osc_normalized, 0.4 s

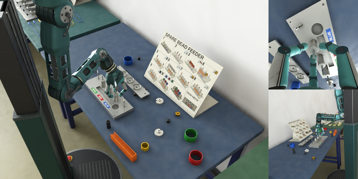R 280 109 73, 0 0 -100, -86 51 0, 35, tips 0 -26 153, 23 13 152, -21 12 153. Base. Camera 187 -930 1078, 13 72 -69, 98 -20 -1

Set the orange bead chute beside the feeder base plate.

[-0.002, -0.164, 0.287, -0.003, 0.003, -0.340, -0.01, 0.000, -0.087, 0.001, 0.066, 0.037, 0.004, -0.074, 0.042, 0.002, 0.000, 0.000, 0.000]
